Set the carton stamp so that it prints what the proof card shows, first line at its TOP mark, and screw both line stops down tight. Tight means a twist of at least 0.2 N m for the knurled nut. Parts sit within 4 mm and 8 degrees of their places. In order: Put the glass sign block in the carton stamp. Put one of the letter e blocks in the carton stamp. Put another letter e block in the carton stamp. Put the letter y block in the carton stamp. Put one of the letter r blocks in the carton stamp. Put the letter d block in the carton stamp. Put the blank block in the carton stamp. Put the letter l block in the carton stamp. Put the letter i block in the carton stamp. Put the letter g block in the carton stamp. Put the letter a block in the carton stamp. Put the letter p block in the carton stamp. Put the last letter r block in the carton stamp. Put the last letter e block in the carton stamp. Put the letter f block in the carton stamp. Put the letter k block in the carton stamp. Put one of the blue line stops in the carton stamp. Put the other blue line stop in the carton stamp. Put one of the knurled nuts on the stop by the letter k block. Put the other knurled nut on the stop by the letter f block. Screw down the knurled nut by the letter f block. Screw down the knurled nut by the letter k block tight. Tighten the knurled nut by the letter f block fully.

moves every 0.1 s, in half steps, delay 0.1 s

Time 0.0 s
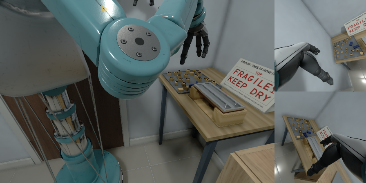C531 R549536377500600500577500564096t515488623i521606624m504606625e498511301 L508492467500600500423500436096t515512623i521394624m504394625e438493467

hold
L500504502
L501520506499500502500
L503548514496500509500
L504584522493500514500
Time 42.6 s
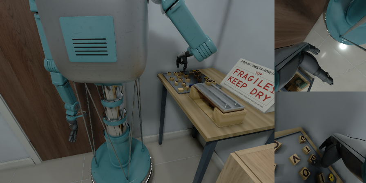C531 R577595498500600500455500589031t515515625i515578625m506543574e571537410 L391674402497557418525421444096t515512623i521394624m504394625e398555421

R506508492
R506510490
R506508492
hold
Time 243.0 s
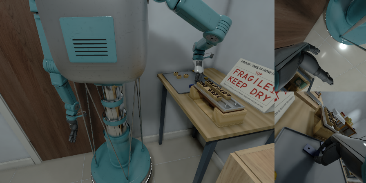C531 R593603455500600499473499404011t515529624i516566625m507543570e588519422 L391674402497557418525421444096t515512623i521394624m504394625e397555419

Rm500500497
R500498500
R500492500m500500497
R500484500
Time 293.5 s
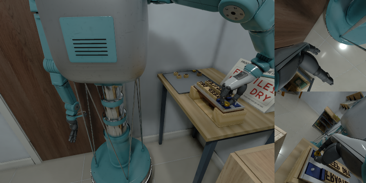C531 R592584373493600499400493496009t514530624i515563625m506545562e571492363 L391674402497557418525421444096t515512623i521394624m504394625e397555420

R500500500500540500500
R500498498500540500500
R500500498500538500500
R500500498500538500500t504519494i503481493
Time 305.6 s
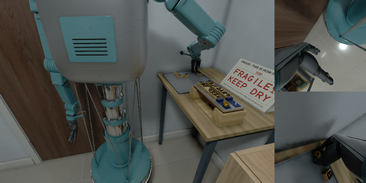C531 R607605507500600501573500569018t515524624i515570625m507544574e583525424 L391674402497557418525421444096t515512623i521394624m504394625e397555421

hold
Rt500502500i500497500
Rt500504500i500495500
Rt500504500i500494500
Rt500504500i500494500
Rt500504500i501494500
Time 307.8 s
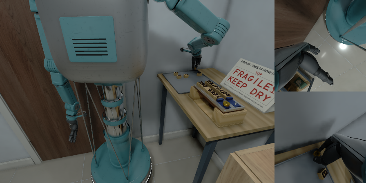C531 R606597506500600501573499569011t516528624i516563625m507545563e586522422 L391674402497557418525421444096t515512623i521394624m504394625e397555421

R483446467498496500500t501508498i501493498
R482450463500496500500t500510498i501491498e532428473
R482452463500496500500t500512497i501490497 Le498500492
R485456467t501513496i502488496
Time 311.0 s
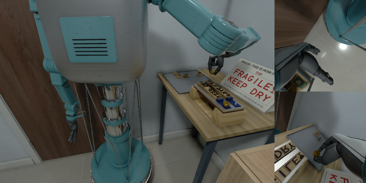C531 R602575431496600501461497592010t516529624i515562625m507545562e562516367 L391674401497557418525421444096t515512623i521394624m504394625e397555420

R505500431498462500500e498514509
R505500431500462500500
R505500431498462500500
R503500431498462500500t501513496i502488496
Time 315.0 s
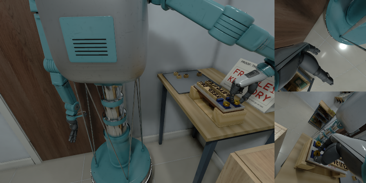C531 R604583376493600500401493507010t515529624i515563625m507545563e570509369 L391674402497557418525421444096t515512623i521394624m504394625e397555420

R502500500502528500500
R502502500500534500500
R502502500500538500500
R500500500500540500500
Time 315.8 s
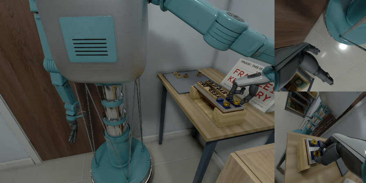C531 R605584376494600503417493555010t515529624i515564625m507545563e566512368 L391674402497557418525421444096t515512623i521394624m504394625e397555420

R500500498500540500500t503508498i501491498
R500500498500538500500t503509498i501490497
R500500498500538500500t503511497i502488497
R500500498500538500500t503513497i502487496
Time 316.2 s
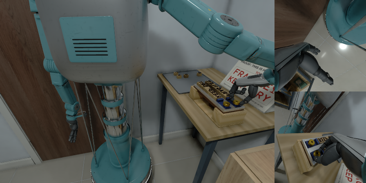C531 R605584376495600505435493576010t515529624i515563625m507545563e562514365 L391674402497557418525421444096t515512623i521394624m504394625e397555420

R498500499500538500500t503514496i502485495
R498500499500538500500t503514496
R498500499500538500500e464502482
R500500498500540500500m500500499
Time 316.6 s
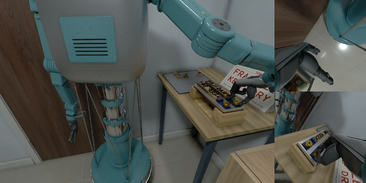C531 R605584376497600506460494591009t515530624i515563625m507545563e555516362 L391674402497557418525421444096t515512623i521394624m504394625e397555420

R498500499500538500500e459520492
R498500499500538500500 Le500500502
R498500499500538500500
R498500499500538500500
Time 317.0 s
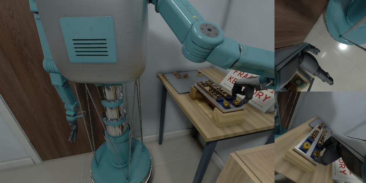C531 R605584376498600506487494599009t515530624i515563625m507545562e547519360 L391674402497557418525421444096t515512623i521394624m504394625e397555419

R498498499501540498500
R496498499501540498500
R496500499500538500500
R498500499500538500500
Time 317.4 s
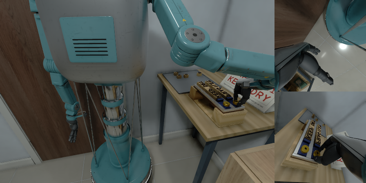C531 R605584376501600507516493598009t515530624i515563625m507545562e538521359 L391674402497557418525421444096t515512623i521394624m504394625e397555420

R498500500500538500500e455516503
R496498501500538500500 Le500500500
R496500501500538500500
R496500501500538500500
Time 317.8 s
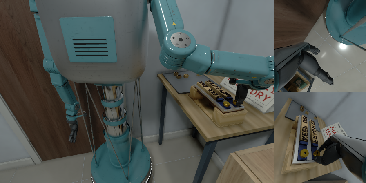C531 R605584375502600506543494590009t515530624i515563625m507545562e529524359 L391674402497557418525421444096t515512623i521394624m504394625e397555419

R496500501500538500500e459500500
R496500501500538500500e461488493
R496500501500538500500e465476484 Le499500494
R497500503500538500500e470470481
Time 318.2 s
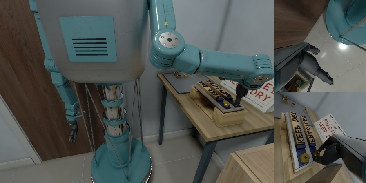C531 R605584375503600505567494574009t515530624i515563625m507545562e521523359 L391674402497557418525421444096t515512623i521394624m504394625e398555421

R496500501500530500500e478472485
R496500501500520498500 Le500500500
R497500503500510498500e490490494
hold
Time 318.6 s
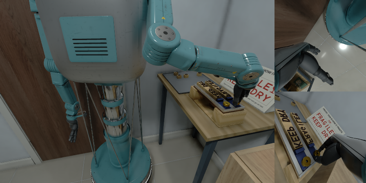C531 R605584375505600504580494559009t515530624i515563625m507545562e516519356 L391674402497557418525421444096t515512623i521394624m504394625e398555421

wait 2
Rt502507498i501492498
Rt500501500i500500501
Rt500499500i500501500
Rt500498500i500501500
Rt500498500i500501499
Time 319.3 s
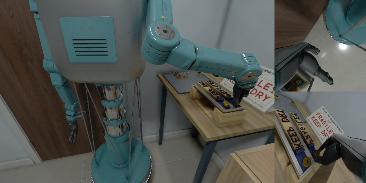C531 R605584375505600504581493559011t514529624i515565626m507545562e516518355 L391674401497557418525421444096t515512623i521394624m504394625e397555420

Rt501497500i500502500
Rt501497500i500503500
Ri500503500
Rm500499504
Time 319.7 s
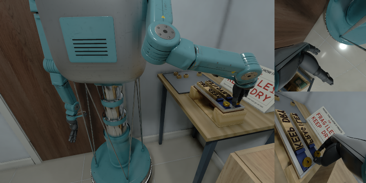C531 R604584375505600504580493559016t515525624i515568626m507545562e516518355 L391674402497557418525421444096t515512623i521394624m504394625e397555420

Rm500498507
R500496500499500502500i500501500m499498508
R500492500497500505500t500499501m499499507e508482490
R500486502495492505500m499501505e518468481
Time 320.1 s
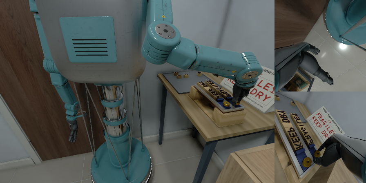C531 R604583375504600503580495559016t515525624i515570626m507543569e516517355 L391674401497557418525421444096t515512623i521394624m504394625e397555420

R501480506495480505500e529456478 Le500500500
R501482504495464505500m500501502
R500490502497450503500e538506503
R500498500500432502500m500500501e545544522
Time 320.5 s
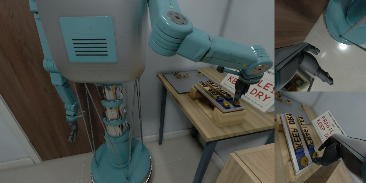C531 R604580376500600500568500574018t515524625i515570626m506543573e521510351 L391674401497557418525421444096t515512623i521394624m504394625e397555420

R500500500500412502500m500500501e565558535
R500500500500398500500e587538533
R502500500500394500500e598510527 Le499500496
R502500500499396502500e599496524
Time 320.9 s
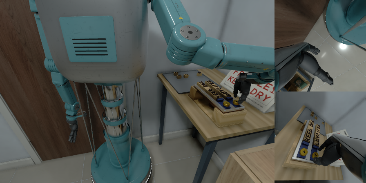C531 R604580376501600500508500600018t515524625i515570626m506543574e534519357 L391674402497557418525421444096t515512623i521394624m504394625e398555422

R500502500499396502500
R500500500498394500500
R502500500498394500500
R502500500498394500500
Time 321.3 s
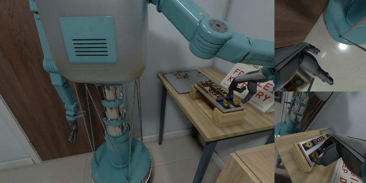C531 R604580376500600500436500577018t515524625i515570626m506543574e553516362 L391674402497557418525421444096t515512623i521394624m504394625e397555419

R500500500498396500500
R500500498498410500500
R500500498498434500500
R500500500500460500500
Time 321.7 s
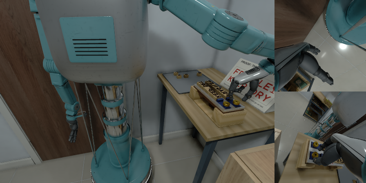C531 R604580376500600500402500518018t515524625i515570626m506543574e564511365 L391674402497557418525421444096t515512623i521394624m504394625e397555419

hold
hold
hold
R499506502
R499512502
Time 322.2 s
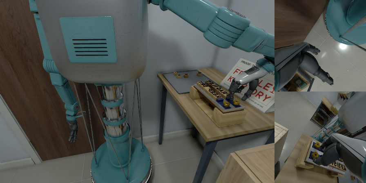C531 R604580376500600500400500506018t515524625i515570626m506543574e565510365 L391674402497557418525421444096t515512623i521394624m504394625e397555419

R498518500
R500518500
R500514500
R500508500
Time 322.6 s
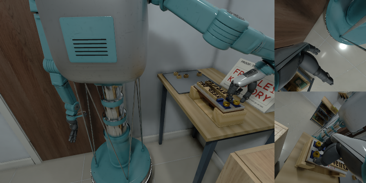C531 R604583376500600500400500507018t515524625i515570626m506543574e565512366 L391674402497557418525421444096t515512623i521394624m504394625e397555419

hold
hold
hold
Rt500506500i500494500
hold
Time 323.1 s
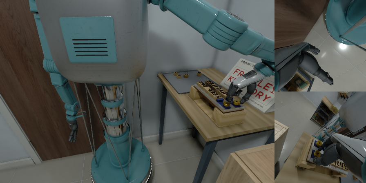C531 R604584376500600500400500507018t515524625i515570626m506543574e565512367 L391674402497557418525421444096t515512623i521394624m504394625e397555419

Rt500506500i500494500
Rt500501500i501494500
Ri501494500
Rt500506498i500495498
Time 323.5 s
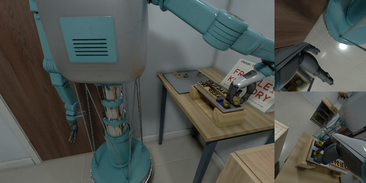C531 R604584376500600500400500507011t515527625i515564626m506543574e565512367 L391674402497557418525421444096t515512623i521394624m504394625e397555419

Rt501515496i501489496m500500498
Rt502522493i503483493m500500497
R500500500500506500500t502522493i503481493
R500498500500516500500m500500497
R500498498500530500500m500500497
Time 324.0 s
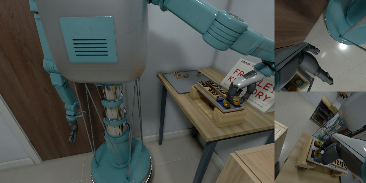C531 R604584376500600500400500510009t515529624i515563625m506544571e565512367 L391674402497557418525421444096t515512623i521394624m504394625e397555419

R500498500500542500500m500500497
R500498500500548500500m500500497
R500498500500550500500
R500498500500552500500t504521493m500500497
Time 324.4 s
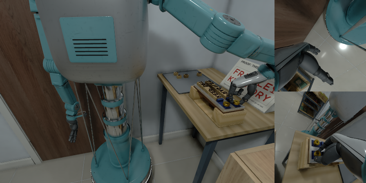C531 R604584376500600500408500540009t514529624i515563625m506544568e563514366 L391674402497557418525421444096t515512623i521394624m504394625e397555419

R500498500500550500500
R500498498500550500500m500500497
R500498498500550500500
R500498498500550500500
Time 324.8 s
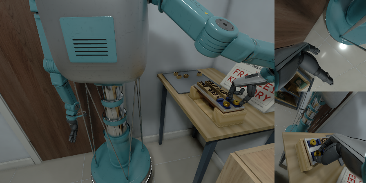C531 R604584376500600500429500571009t514530624i515563625m506544565e559516365 L391674402497557418525421444096t515512623i521394624m504394625e397555419

R500498498500550500500m500501498
R500498500500552500500
R498498500500552500500
R498498499500550500500
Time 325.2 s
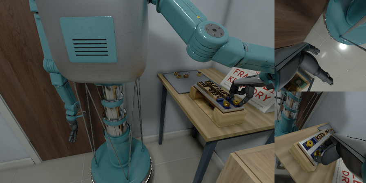C531 R604584376499600500461500592009t514530624i515563625m506545563e552519363 L391674402497557418525421444096t515512623i521394624m504394625e397555419

R498498499500550498500
R498498499500550498500
R498498499500550500500
R498498499500550500500
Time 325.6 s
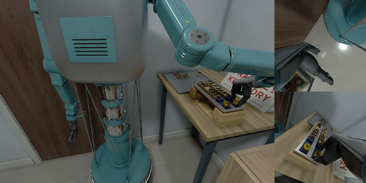C531 R604584376500600500497500600009t514530624i515563625m506545563e542522361 L391674402497557418525421444096t515512623i521394624m504394625e397555419

R498500500500550500500
R498498500500550498500
R498498500500550498500
R498500500500552500500
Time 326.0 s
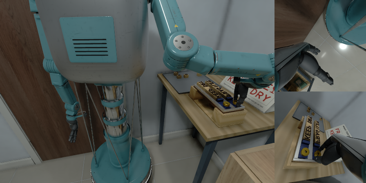C531 R604584376500600500533500594009t514530624i515563625m506545563e532526361 L391674402497557418525421444096t515512623i521394624m504394625e397555419

R498500500500552500500t505520493
R498498500500550500500
R498498500500550500500
R499498502500544498500
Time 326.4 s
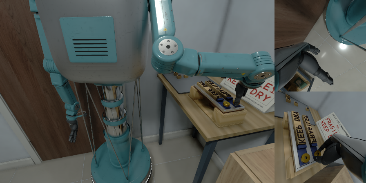C531 R605584375499600501566500575009t515530624i515563625m506545563e522528362 L391674402497557418525421444096t515512623i521394624m504394625e397555419

R497498503500532498500
R497498503500520500500
R499498502
hold
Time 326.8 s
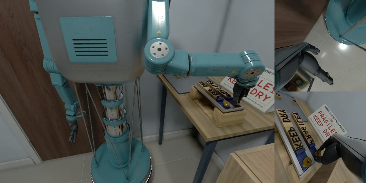C531 R604584375500600501581500559009t515530624i515563625m506545563e516530364 L391674402497557418525421444096t515512623i521394624m504394625e397555419

hold
Rt502510497i501490497
Rt499500500i500499500
Rt500499500i500501500
Rt500499500i500501500
Rt501498500i500502500
Rt501498500i500502500
Rt501495500i500504500m500499504
Rt500496500m500499506
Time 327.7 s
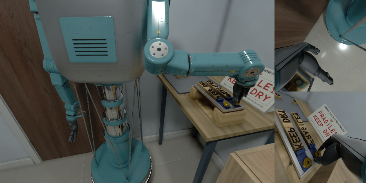C531 R604584376500600501580500559013t515527624i515567626m506545563e516530364 L391674402497557418525421444096t515512623i521394624m504394625e397555419

Rm500500507
Rm500500506
R500496500m500500502
R500490500m500500502
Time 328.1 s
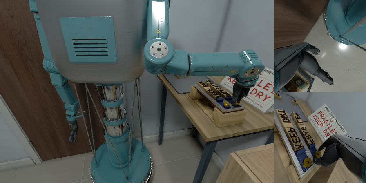C531 R604584376500600501580500559018t515524624i515570626m506544570e516530364 L391674402497557418525421444096t515512623i521394624m504394625e397555419

R500484500500494500500m500500502
R500480498500480500500m500499503
R500484498500464500500m500500502
R501492498500448500500m500500502
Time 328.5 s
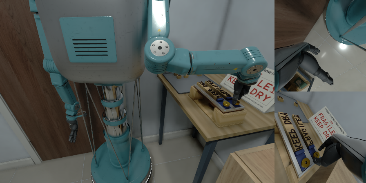C531 R604581376500600501576500564018t515523624i515570626m507543572e517529363 L391674402497557418525421444096t515512623i521394624m504394625e397555419

R502500500500430500500
R500502502500412500500
R500500500500400500500
R500498500500396500500
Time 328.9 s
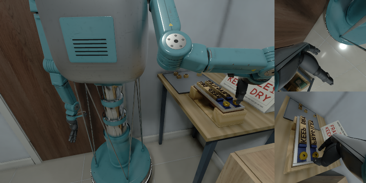C531 R604580376500600500536500593018t515523624i515570626m507543574e529524359 L391674402497557418525421444096t515512623i521394624m504394625e397555419

R500500500500396500500
R500500500498396500500
R500500500498394500500
R502500500498394500500
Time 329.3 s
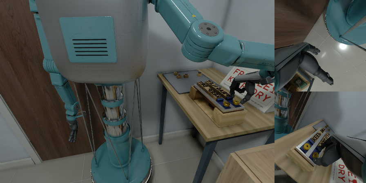C531 R604580376500600501462500592018t515523624i515570626m507543574e549517360 L391674402497557418525421444096t515512623i521394624m504394625e397555419

R502500500498396500500
R500500500498396500500
R500500500500408500500
R500500502500434500500
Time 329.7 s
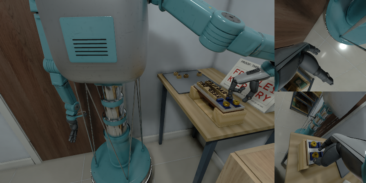C531 R604580376500600500408500539018t515523624i515570626m507543574e562512364 L391674402497557418525421444096t515512623i521394624m504394625e397555419

R500500500500462500500
R500500500500484500500
R500500500
hold
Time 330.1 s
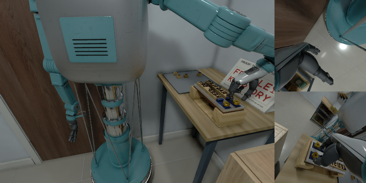C531 R604580376500600500400500506018t515523624i515570626m507543574e565509365 L391674402497557418525421444096t515512623i521394624m504394625e397555419

hold
R500506502
R500514502
R500518502
R500518502
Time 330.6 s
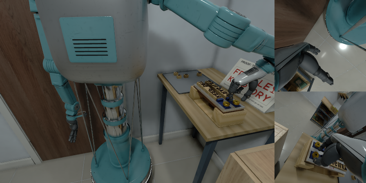C531 R604581376500600500400500507018t515523624i515570626m507543574e565510366 L391674402497557418525421444096t515512623i521394624m504394625e397555419

R500512500
R500508500
hold
hold
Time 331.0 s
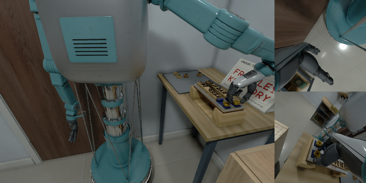C531 R604584376500600500400500507018t515523624i515570626m507543574e566511367 L391674402497557418525421444096t515512623i521394624m504394625e397555419

hold
Rt500505500i500493500
hold
Ri500493499
Rt500504500i500495499
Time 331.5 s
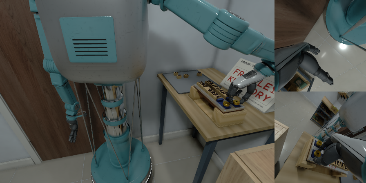C531 R604584376500600500400500507012t515527624i515565626m507543574e566511367 L391674402497557418525421444096t515512623i521394624m504394625e397555419

Rt500499500i500497499
Rt501506499i502491498m500500499
Rt502513496i503484495m500500497
Rt502519494i504479493
R500500498500506500500i503480493m500500497
R500498498500516500500i503480493m500500497
R500498498500530500500i502480493m500500497
